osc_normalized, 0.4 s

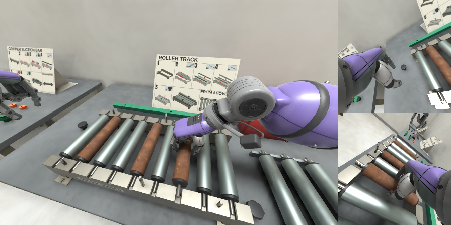R 404 -49 891, 0 0 -100, 22 97 0, 20, tips 16 23 124, 17 71 125, 6 45 63, -10 42 56. L 458 405 1012, 0 0 -100, -100 0 0, 26, tips 15 -18 124, 15 -76 125, 7 -43 74, -10 -40 66. Base. Head 0 39. Camera 203 0 1203, 78 0 -63, 0 -100 0

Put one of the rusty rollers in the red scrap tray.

[0.000, -0.003, 0.068, 0.000, 0.000, 0.000, 0.90, 0.000, 0.000, 0.000, 0.000, 0.000, 0.000, 0.000, 0.000, 0.000, 0.000, 0.000, 0.000, 0.000, 0.000, 0.000, 0.000, 0.000, 0.000, 0.45, 0.000, 0.000, 0.000, 0.000, 0.000, 0.000, 0.000, 0.000, 0.000, 0.000, 0.000, 0.000, 0.000, 0.000, 0.000, 0.000, 0.000]
